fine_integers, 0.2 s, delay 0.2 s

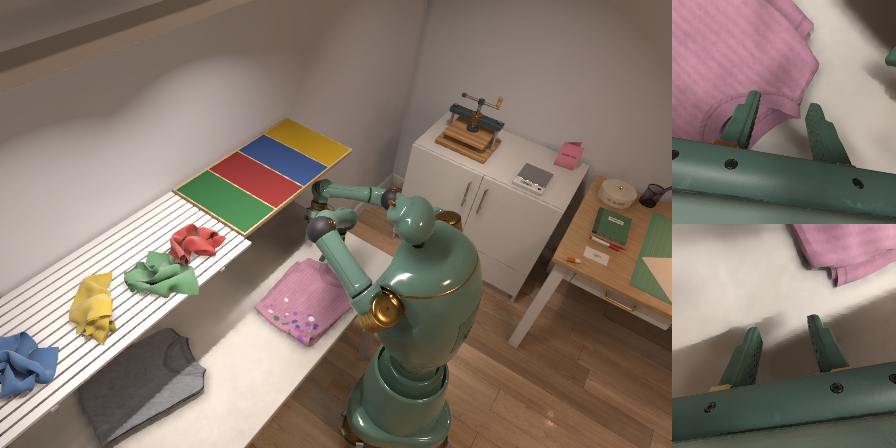R 605 -85 839, -12 46 -88, 0 88 47, 46. L 490 -10 870, 25 24 -94, 50 -86 -9, 47. Base. Camera -200 1054 2302, 37 -61 -70, -81 -58 8
60476,-8469,83927,474,-29342,-7287,4646,48993,-1038,87037,-28369,-7434,-4584,4650,0,0,0

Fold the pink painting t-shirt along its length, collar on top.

60437,-8485,83956,478,-29342,-7286,4646,51791,-1129,84204,-28892,-6763,-4183,4650,13,-23,-4
